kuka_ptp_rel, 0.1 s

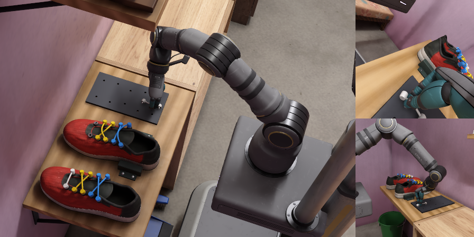R joints 3 50 -30 94 53 78 -156, 426 -93 21, 0 -1 -100, -13 99 -1, 0, tips 13 32 106, 14 45 106, 5 36 62. Torso joints 459. Base. Camera 217 901 1515, 7 -54 -84, -95 -30 11

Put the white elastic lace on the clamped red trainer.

PTP_REL {A1 -0.07, A2 -0.32, A3 -0.10, A4 0.10, A5 -0.15, A6 0.16, A7 0.13}
SET_thumb({thumb_x 0.0, thumb_y 1.7, thumb_z -0.3})
SET_middle({middle_x 0.0, middle_y 0.0, middle_z -1.0})
